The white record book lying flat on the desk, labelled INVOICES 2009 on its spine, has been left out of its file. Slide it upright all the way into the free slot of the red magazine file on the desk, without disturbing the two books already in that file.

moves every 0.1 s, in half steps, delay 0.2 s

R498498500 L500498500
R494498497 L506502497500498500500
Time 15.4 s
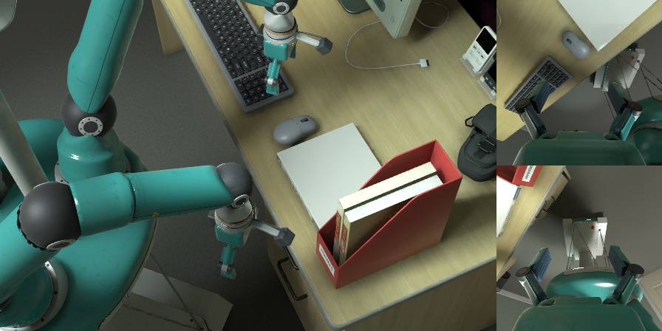C558 R481816403500600500463500407096e421729375 L502817507500600500463500407096e439724501

R485496492 L515508494500494498500
R467496480 L535520488499486494500
R448496468 L554532483501480490500
R432496458 L572544477500474488500
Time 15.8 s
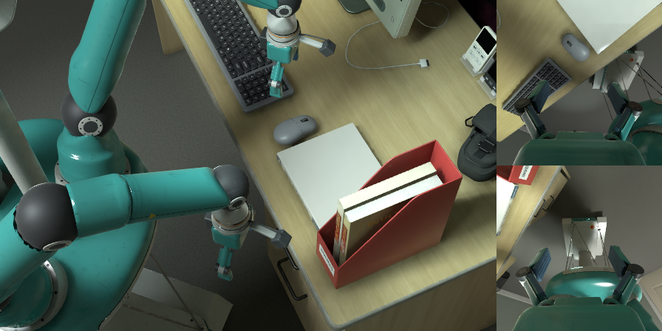C558 R478816401500600500463500407096e420728374 L505818506501600500466500406096e441725501

R424496453 L583550471500468486500
R419496450 L589556469500466486500
R417496450 L589556471500466486500
R419496450 L593558468500466484500
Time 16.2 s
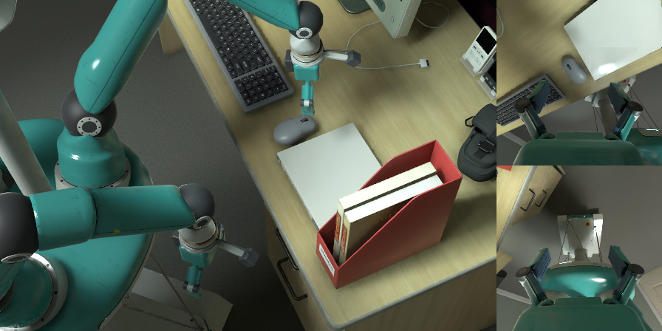C558 R464816392500600500463500407096e409722367 L521829501509600501487502401096e452732500

R422496453 L597560468502464482500
R422496453 L597560468502464482500
R421496451 L595558470500464484500
R423496451 L587552471500468484500
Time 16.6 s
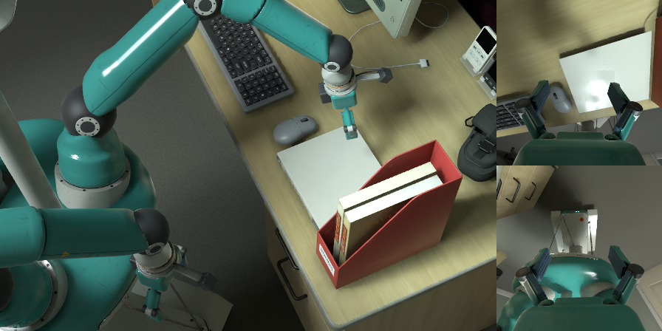C558 R446816382501600500463501407096e393717359 L541842494519598506513503401096e468744496

R428496457 L575546474500470486500
R443496467 L560534480500478488500
R463498478 L541522489501486492500
R480498488 L522510495501492494500
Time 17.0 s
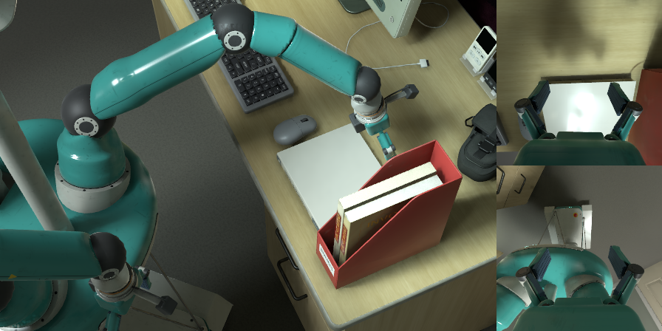C558 R431816372501600500463501407096e376716353 L558854488526596511536501407096e480760489

L508500499
L502496500
hold
R500496500
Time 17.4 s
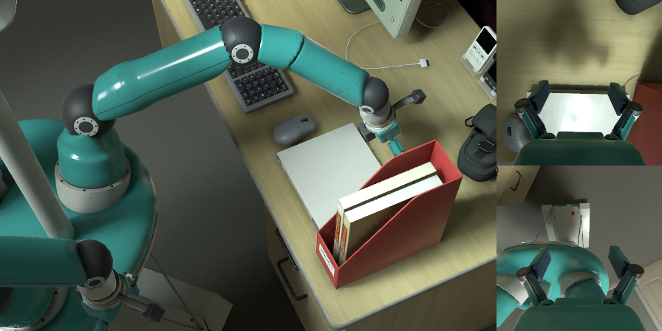C558 R427816370500600500463500407096e371716352 L563856487528595513540500408096e484766486

hold
hold
R498492500 L498492500
hold
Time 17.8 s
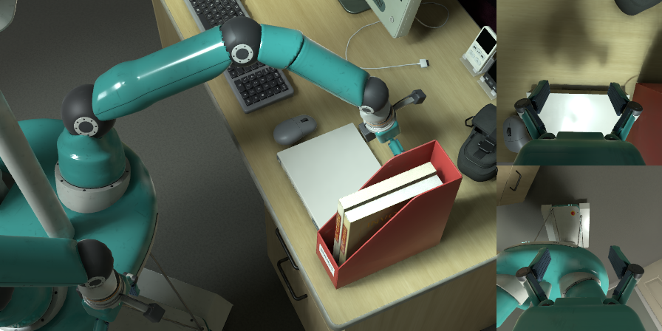C558 R427816370500600500463500407096e371716352 L563856486528595513540500408096e484766486

hold
hold
hold
L498508500
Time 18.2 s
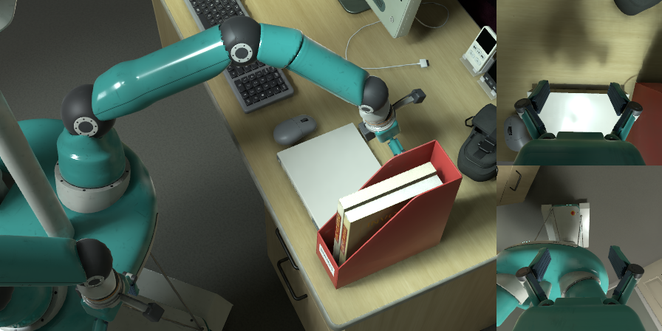C558 R427815370500600500463500407096e371716352 L563856486529595513540500408096e483765486

L496522500
L494544499
L494554497
L485546494
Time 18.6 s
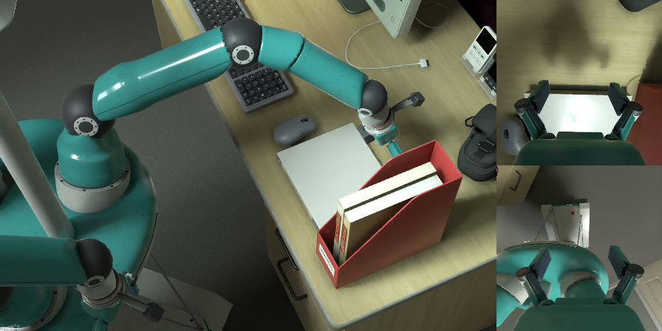C558 R427815370500600500463500407096e371716352 L562860486528595513540500408096e484767486

L477526491
L462510483
L451500478
L440498473
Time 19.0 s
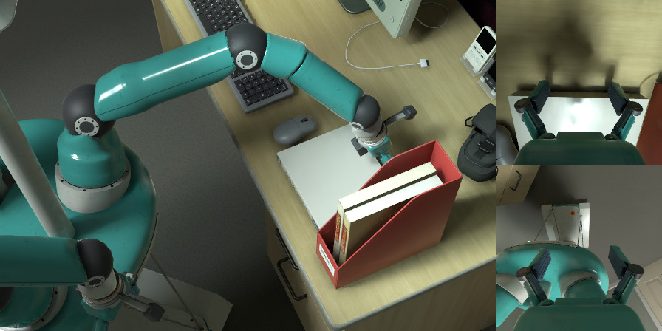C558 R427815370500600500463500407096e371716352 L559869485529595513540500408096e485770486

L438498474
L436498472
L436498472
L434498470
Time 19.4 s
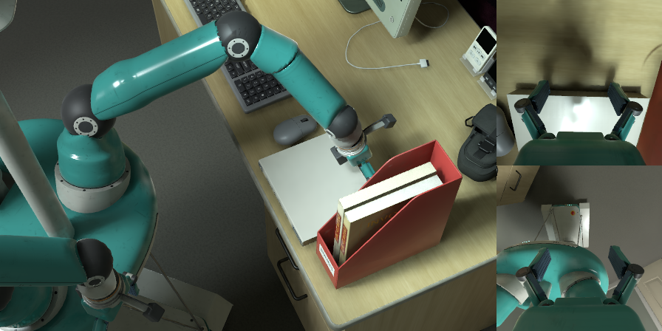C558 R427815370500600500463500407096e371716352 L546869479529595513540500408096e482762486

L436496472
L449496478
L468494486
L485484496
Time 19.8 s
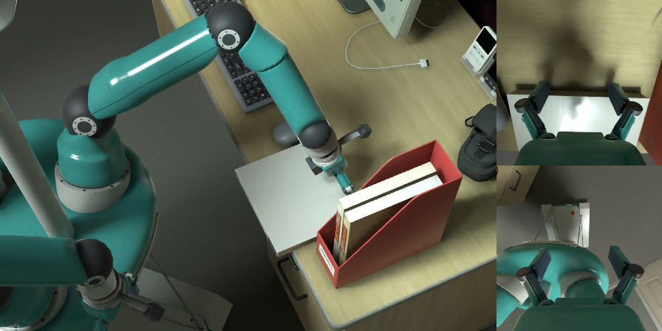C558 R427815370500600500463500407096e371716352 L533869473529595512540500408096e479755485

L496470499500502502471
L491450495505504505500
L480438486511506509500
L454444470522512515500
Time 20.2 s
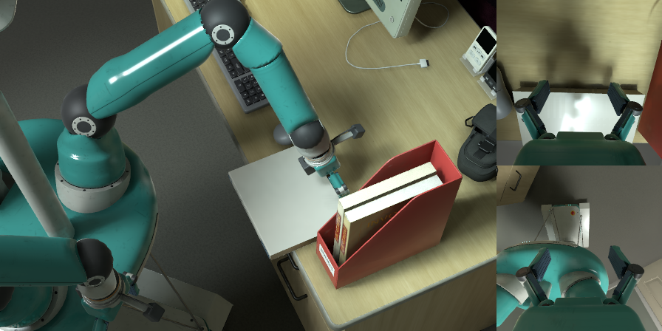C558 R427815370500600500463500407096e371716352 L530865472528595513539501408095e477752485

L426458455533518522500
L406464443540520527500
L397464436544522531500
L393464435546524532500
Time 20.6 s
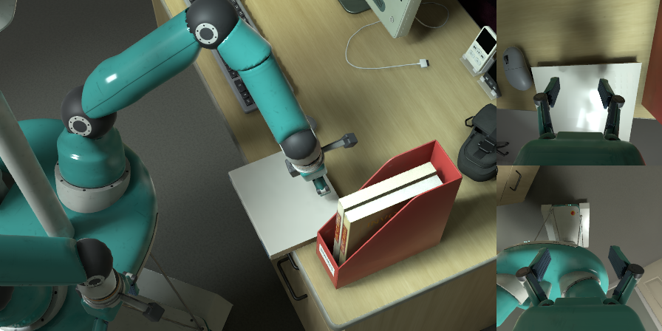C558 R427815370500600500463500407096e371716352 L518854465519594528528522407067e472744478

L391464435546524532500
L393464435546522532500
L399468434546522530500
L421482431546522530500
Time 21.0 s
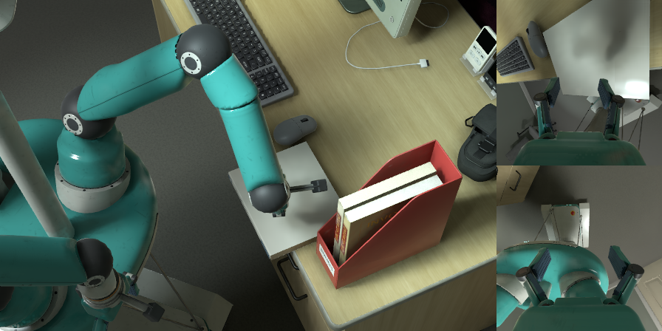C558 R427815370500600500463500407096e371716352 L496847451506583556504556417067e470741459

L451500430544522531500
L493526428542522531500
L525546428540522529500
L540556431539520525500
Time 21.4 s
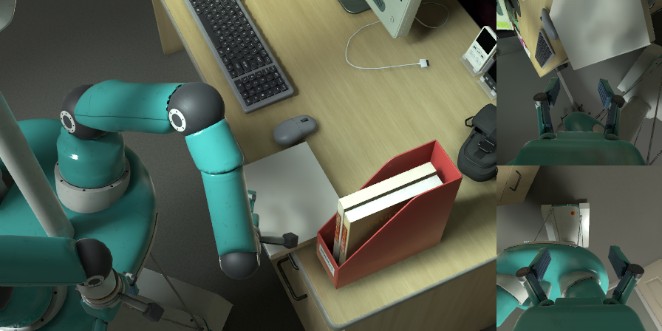C558 R427815370500600500463500407096e371716352 L482845436502561579477577441067e466749434

L544556434535518524500
L542556446531516520500
L539556461524514515500
L530546480513510508500
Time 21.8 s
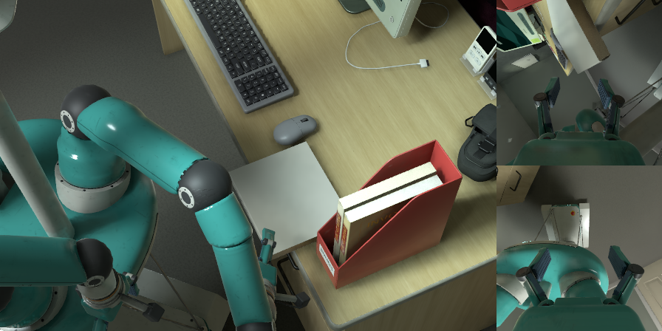C558 R427815370500600500463500407096e371716352 L490856421503538592455583468067e467778415

L518530498
L510514503502502500500
hold
L500498500
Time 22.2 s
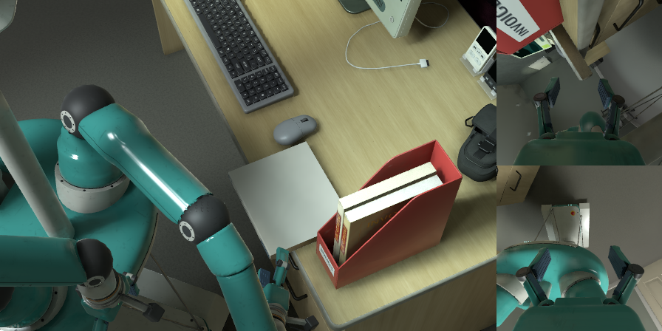C558 R427815370500600500463500407096e371716352 L495865418506530595448583477067e465800410

hold
L500496502
L501500512501500496500
L503506526503500492500
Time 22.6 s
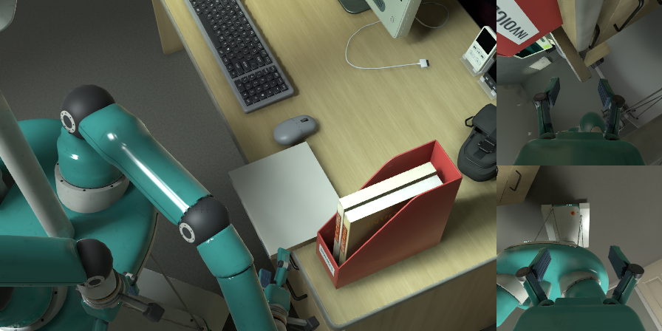C558 R427815370500600500463500407096e371716352 L496865418506529595448583478067e465801410

L505510540505500489500
L506512548504500487500
L505514552506500485500
L506510550506500485500
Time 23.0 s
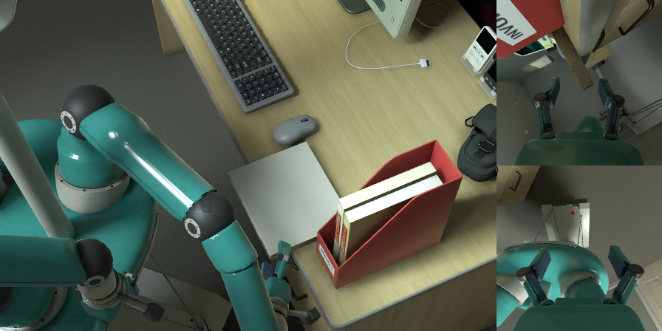C558 R427815370500600500463500407096e371716352 L497867424508526596454586480067e467801412

L505496538505500489500
L505478524503500494481
L506460513
L509446507500498498500
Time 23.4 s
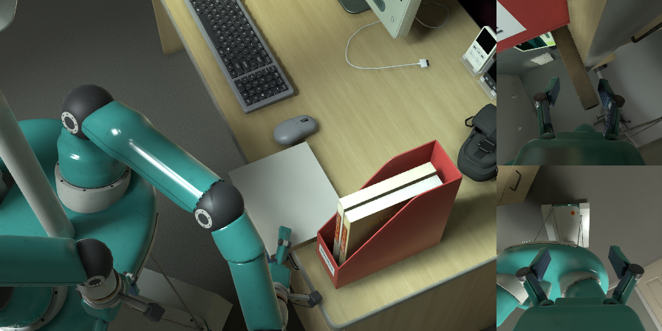C558 R427815370500600500463500407096e371716352 L498868433510522597462591484067e472800417

L513438504
L513440506500500500460
L509450507500500500460
L507462505500500500460
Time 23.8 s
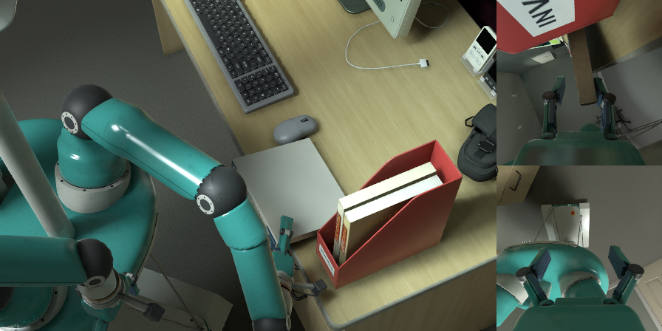C558 R427815370500600500463500407096e371716352 L500858435510522597463591483047e473791419

L504478501500500500468
hold
hold
L498494500502500500500
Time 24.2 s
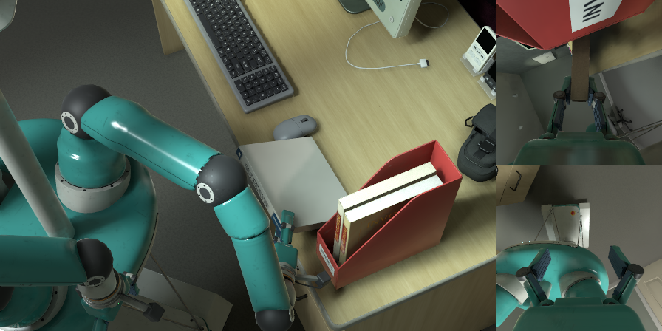C558 R427815370500600500463500407096e371716352 L502852436510522597463591483024e474785421

hold
hold
L500490500498498498500
L500482500496498497500
